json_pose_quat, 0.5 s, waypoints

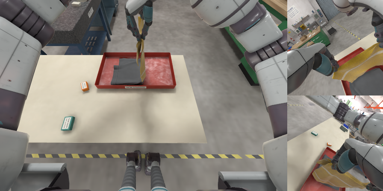R 617 17 376, 1 0 -100, 0 100 0, 0, tips 20 44 154, 30 62 155, 5 63 155. L 821 2 372, 0 1 -100, 1 100 1, 0, tips 19 -54 152, 31 -60 154, 5 -56 152. Base. Head 0 62. Camera 177 -2 632, 47 0 -88, 0 -100 0
{"right": {"position": [0.617, 0.017, 0.376], "rotation": [0.003, -0.002, 1.000, 0.000], "gripper": 0.000, "thumb": [0.020, 0.044, 0.154], "index": [0.030, 0.062, 0.155], "middle": [0.005, 0.063, 0.155]}, "left": {"position": [0.821, 0.002, 0.372], "rotation": [0.002, -0.006, -1.000, -0.004], "gripper": 0.000, "thumb": [0.019, -0.054, 0.152], "index": [0.031, -0.060, 0.154], "middle": [0.005, -0.056, 0.152]}, "base": [0.000, 0.000, 0.000], "head": [0.001, 1.084]}

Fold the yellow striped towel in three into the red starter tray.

{"right": {"position": [0.616, 0.018, 0.377], "rotation": [0.004, -0.002, 1.000, -0.001], "thumb": [0.027, 0.085, 0.136], "index": [0.028, 0.036, 0.142], "middle": [0.007, 0.050, 0.147]}, "left": {"position": [0.821, 0.003, 0.373], "rotation": [0.001, -0.006, -1.000, -0.003], "thumb": [0.026, -0.087, 0.135], "index": [0.028, -0.035, 0.142], "middle": [0.007, -0.050, 0.148]}, "base": [0.023, -0.038, 0.000], "head": [-0.001, 1.082]}
